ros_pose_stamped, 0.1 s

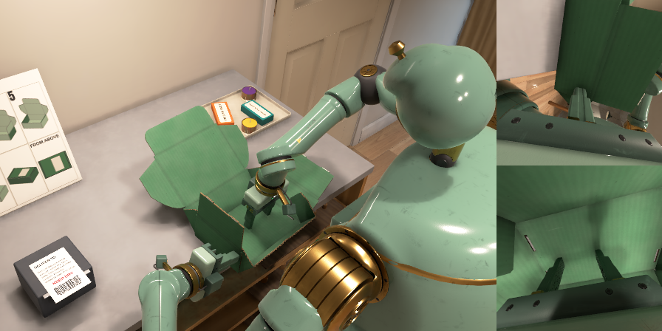R 421 -29 16, 14 1 -99, -5 100 0, 59. L 345 129 57, 4 -95 -31, 1 -31 95, 0. Base. Camera -131 626 954, 50 -55 -67, -68 -73 8
right_pose: {position: {x: 0.4206, y: -0.0294, z: 0.0158}, orientation: {x: -0.027, y: 0.997, z: 0.002, w: 0.068}}
right_gripper: {position: 0.0590}
left_pose: {position: {x: 0.3446, y: 0.1286, z: 0.0567}, orientation: {x: 0.809, y: 0.018, z: 0.013, w: 0.587}}
left_gripper: {position: 0.0000}
base: {forward: 0.0000, left: 0.0000, turn_left: 0.000}

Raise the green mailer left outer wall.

right_pose: {position: {x: 0.4208, y: -0.0291, z: 0.0035}, orientation: {x: -0.025, y: 0.997, z: 0.002, w: 0.068}}
right_gripper: {position: 0.0598}
left_pose: {position: {x: 0.3456, y: 0.1542, z: 0.0492}, orientation: {x: 0.805, y: 0.039, z: 0.029, w: 0.592}}
base: {forward: 0.0002, left: -0.0001, turn_left: 0.000}
